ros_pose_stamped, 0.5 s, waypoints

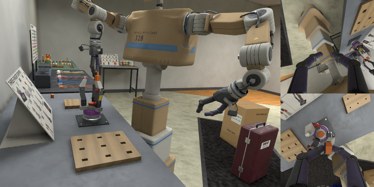R 339 -166 267, -1 0 -100, -84 -54 1, 14, tips 0 -14 145, 0 17 146. L 266 429 188, -19 -67 -72, 74 -57 34, 25, tips 0 21 146, 0 -20 147. Base. Camera 1002 649 422, -78 -58 -24, -61 79 8
right_pose: {position: {x: 0.3390, y: -0.1663, z: 0.2666}, orientation: {x: 0.877, y: -0.481, z: -0.005, w: 0.005}}
right_gripper: {position: 0.0143}
right_thumb: {thumb_x: 0.0000, thumb_y: -0.0139, thumb_z: 0.1452}
right_index: {index_x: 0.0000, index_y: 0.0170, index_z: 0.1458}
left_pose: {position: {x: 0.2657, y: 0.4289, z: 0.1878}, orientation: {x: 0.856, y: 0.355, z: -0.232, w: 0.296}}
left_gripper: {position: 0.0248}
left_thumb: {thumb_x: 0.0000, thumb_y: 0.0210, thumb_z: 0.1464}
left_index: {index_x: 0.0000, index_y: -0.0204, index_z: 0.1467}
base: {forward: 0.0000, left: 0.0000, turn_left: 0.000}

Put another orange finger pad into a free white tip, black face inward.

right_pose: {position: {x: 0.3390, y: -0.1663, z: 0.2566}, orientation: {x: 0.877, y: -0.480, z: -0.006, w: 0.005}}
right_gripper: {position: 0.0003}
right_thumb: {thumb_x: 0.0000, thumb_y: 0.0089, thumb_z: 0.1333}
right_index: {index_x: 0.0000, index_y: -0.0180, index_z: 0.1258}
left_pose: {position: {x: 0.2658, y: 0.4283, z: 0.1878}, orientation: {x: 0.857, y: 0.353, z: -0.230, w: 0.297}}
left_gripper: {position: 0.0256}
left_index: {index_x: 0.0000, index_y: -0.0203, index_z: 0.1467}
base: {forward: -0.0001, left: -0.0002, turn_left: 0.001}
